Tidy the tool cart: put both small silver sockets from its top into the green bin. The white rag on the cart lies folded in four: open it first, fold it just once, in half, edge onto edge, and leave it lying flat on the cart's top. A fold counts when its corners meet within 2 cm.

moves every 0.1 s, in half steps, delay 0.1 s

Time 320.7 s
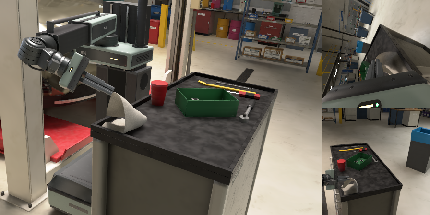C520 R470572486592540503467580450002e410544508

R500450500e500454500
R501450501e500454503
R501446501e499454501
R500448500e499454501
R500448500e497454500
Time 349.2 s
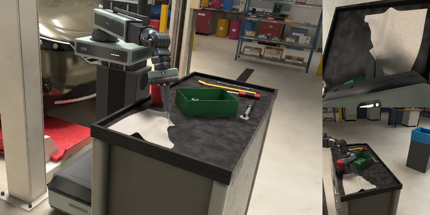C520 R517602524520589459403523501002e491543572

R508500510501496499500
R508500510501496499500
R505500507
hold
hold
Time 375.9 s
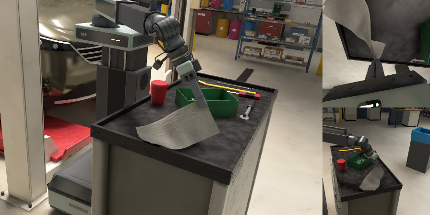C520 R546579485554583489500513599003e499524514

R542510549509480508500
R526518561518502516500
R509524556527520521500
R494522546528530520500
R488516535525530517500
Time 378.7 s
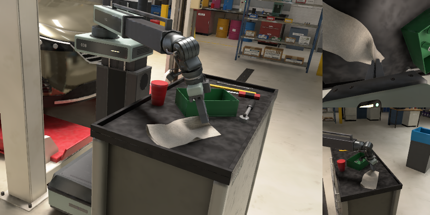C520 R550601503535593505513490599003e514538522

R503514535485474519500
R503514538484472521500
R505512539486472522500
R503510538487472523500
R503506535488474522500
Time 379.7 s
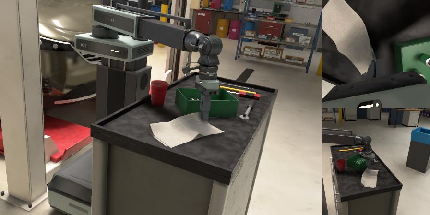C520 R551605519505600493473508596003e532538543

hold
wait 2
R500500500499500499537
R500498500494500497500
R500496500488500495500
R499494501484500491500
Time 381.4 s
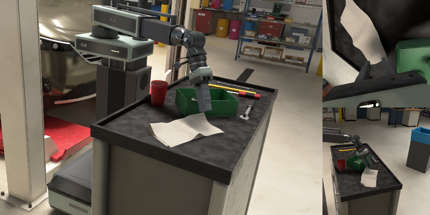C520 R552595519526586456479550584040e518538568

R499478499485500492500
R501486499491500495500
hold
hold
hold
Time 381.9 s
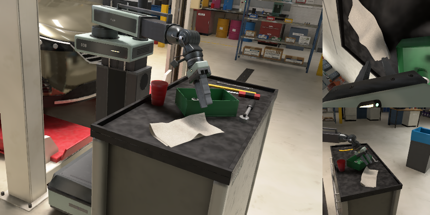C520 R552592518531580448482558580040e515538572

hold
R497498500497496503500
R496498499496492504505
R493498496495486509500
R490500491492478515511
R485500489488468519500
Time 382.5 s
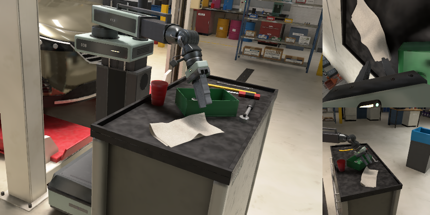C520 R550591517531580448470560574048e514538571

R484498488486462522509
R480498487484458526500
R478500486483456528507
R478500486483456528500
R479500484483454528506
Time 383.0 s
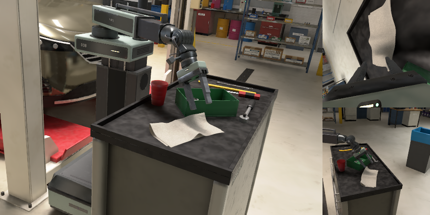C520 R545591514532580449433558547064e509538568

R479502484483454528500
R478502486486454528507
R478502486486454528500
R477502484484454526507
R477504484483454528500
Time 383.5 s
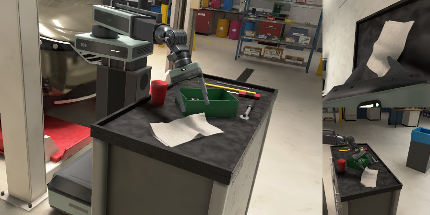C520 R539592510534580451409542506084e503538563

R477506484484454529506
R478506483487456529500
R478508483487456529506
R478510483490454529500
R478512486493454529503
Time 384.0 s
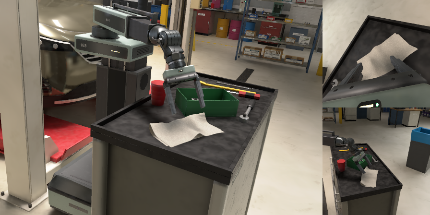C520 R534594505533583455408516463096e499538557

R477522490502458531500
R477530498512466532500
R482536508524478530500
R485538516533490529500
R486532522537498528500
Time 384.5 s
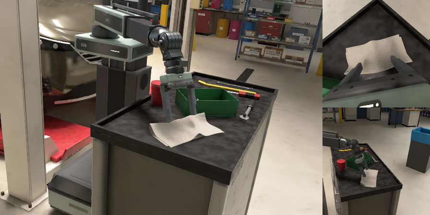C520 R528601506519595474420500440099e503538544

R483524525535500527500
R484514523529500521500
R487506518525500517500
R491502513516500512500
R493500507510500507500
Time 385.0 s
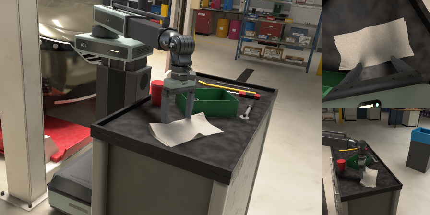C520 R525605511502600498420500440099e511538533

hold
R499500501
hold
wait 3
R500502500
R500504500
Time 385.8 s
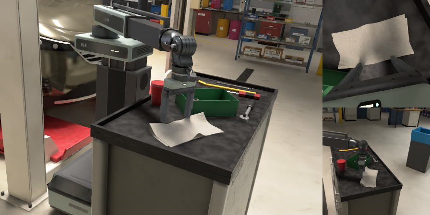C520 R524605511501600500420500440099e511538532

R500506500
R500506500
R500508500
R500508500
R500510500
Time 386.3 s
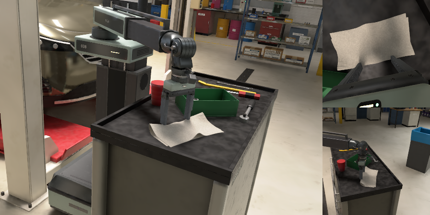C520 R524607511501600500420500440099e511540532

R500510500
R500510500
R500508500
R500508500
R500508500
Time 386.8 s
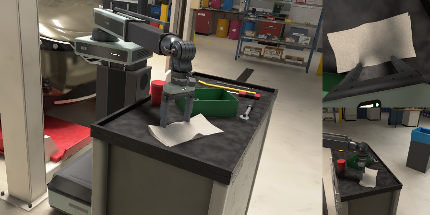C520 R524609511501600500420500440099e511542532

R500508500
R500500500
hold
hold
hold
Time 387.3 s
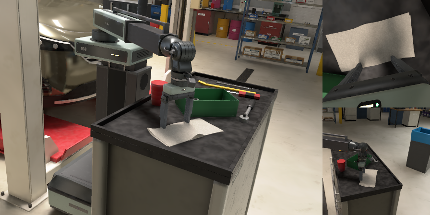C520 R524610511501600500420500440099e511543533

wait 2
R500494500e501492499
R500480500e501480499
R500464500e501464499
R500450500e500456500
R500440500e500454500
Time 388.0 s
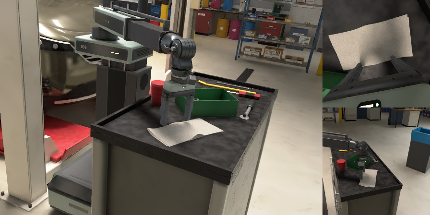C520 R524605511501600500420500440099e511537532

R500440500e500454500
R500440500e500454500
R500442500e500454500
R500440500e500454500
R500440500e500454500
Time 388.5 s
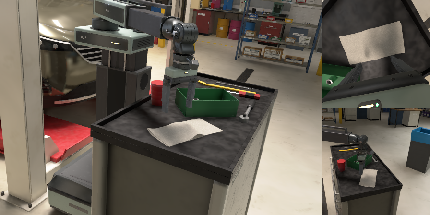C520 R524592511501600500420501440099e511524532

R500442500e500454500
R500446500e500454500
R500458500e500458500
R500476500e500476500
hold
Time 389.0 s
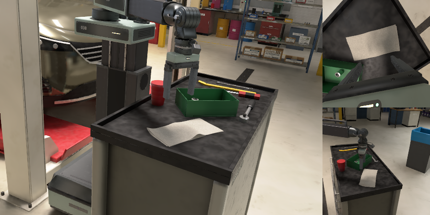C520 R524581511501600500420501440099e511513532

hold
hold
hold
R504500493500500500492
R512500484499500499466
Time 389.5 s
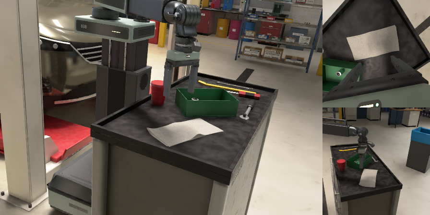C520 R525580511501600500420500440099e511513532

R527500467497500497500
R537498453494500497460
R545498441494500497462
R549500437493500496460
R546500440493500496475
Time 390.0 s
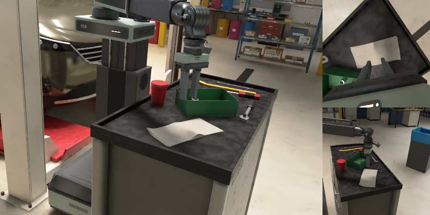C520 R535580498503600496420500440019e519513522

R543498447493500496480
R532498462
R520498475
R508498488499500499500
R503498497
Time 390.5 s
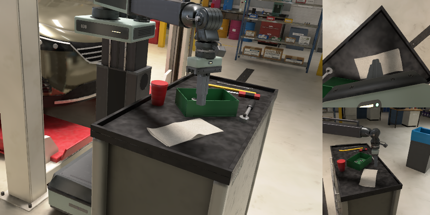C520 R542580489505600493420499440000e525513515

hold
hold
R500502500
R500508500e500508500
R500522500e500522500
R500538500e500536500
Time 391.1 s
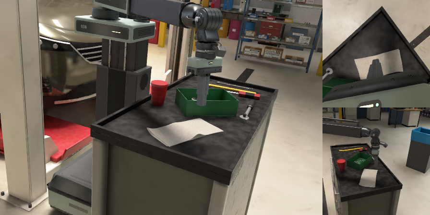C520 R542581489505600493420499440000e525515515

R500552500e500546500
R500560500e501548499
R500558500e501546499
R500560500e500546500
R500556500e500546500
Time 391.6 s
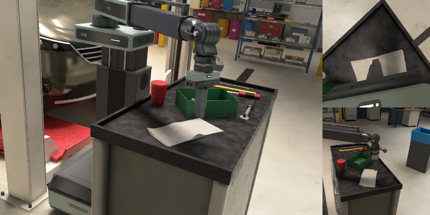C520 R542593489505600493420500440000e525528515

R500558500e500546500
R500554500e499546501
R500544500e497544503
R500526500e497528503
hold
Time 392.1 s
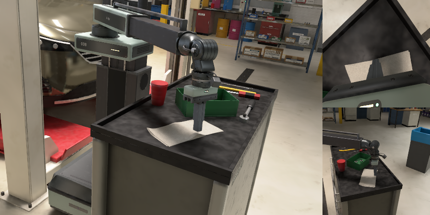C520 R542605489505600493420500440000e525539515

hold
hold
R500500500
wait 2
R500502500
R500504500
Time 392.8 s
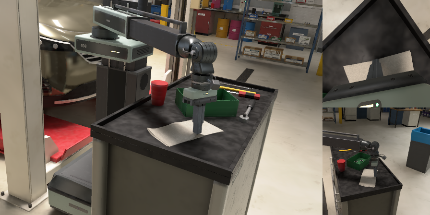C520 R542606489505600493420500440000e525539515

R500506500
R500506500
R500508500
R500508500
R500510500
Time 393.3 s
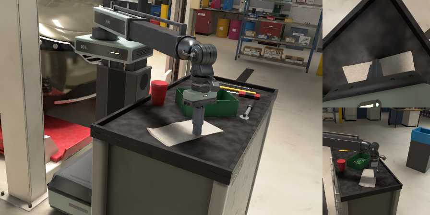C520 R542608489505600493420499440000e525541515

R500510500
R500510500
R500508500
R499506501
R500500500
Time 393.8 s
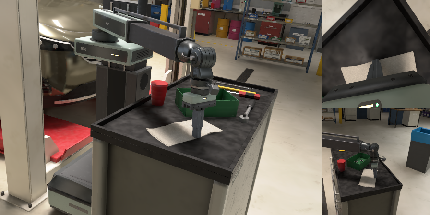C520 R542609489505600492420499440000e525543515

hold
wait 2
R501500499
hold
hold
R501496499
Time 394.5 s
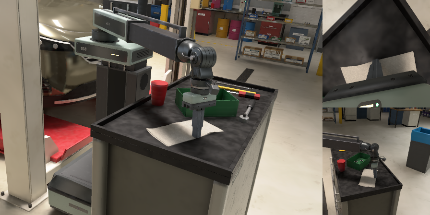C520 R542609489505600493420499440000e525543515

R501486499e500486500
R500472500e500472500
R499456501e499462501
R500444500e497454503
R500438500e497454503
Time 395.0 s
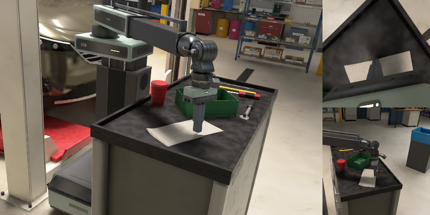C520 R542602489505600492420499440000e525535515

R500438500e497454503
R500442500e500454500
R500442500e500454500
R500442500e500454500
R500442500e500454500
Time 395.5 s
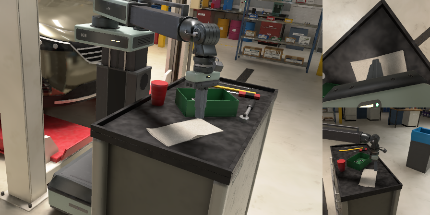C520 R542589489505600492420499440000e525522515

R500442500e500454500
R500444500e500454500
R500454500e501454499
R500468500e501468499
R500488500
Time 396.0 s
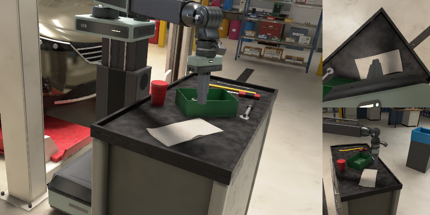C520 R542578489505600493420499440000e525511515

hold
hold
hold
R495500506500500500510
R491500513501500501530
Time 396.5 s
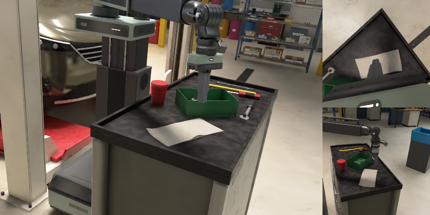C520 R542578490505600493420499440000e525511515

R480500525503500503500
R473502535506500503540
R467502543506500503540
R466500547507500504540
R467500546507500504533
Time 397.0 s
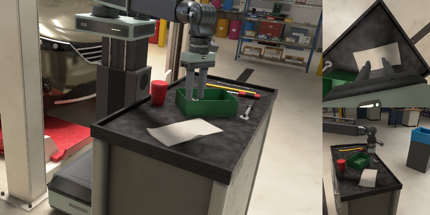C520 R535578499503600497420500440067e520511522

R469500540506500503512
R476500530503500503500
R485498519503500503500
R493498507
R499500501
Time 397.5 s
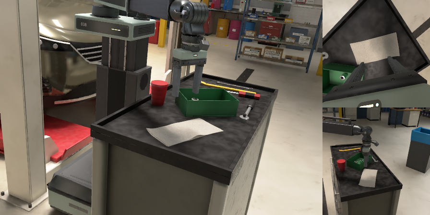C520 R529578506501600500420500440079e516511527

hold
R500500500
hold
hold
hold
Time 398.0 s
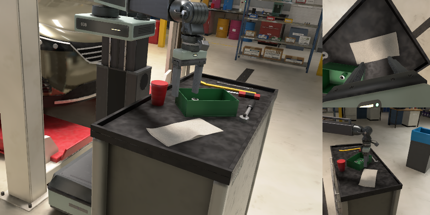C520 R529578505500600500420500440079e516511526

hold
hold
hold
hold
hold
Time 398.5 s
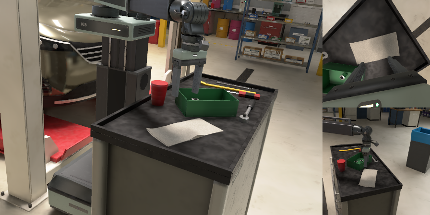C520 R529578505500600500420500440079e516511526

done
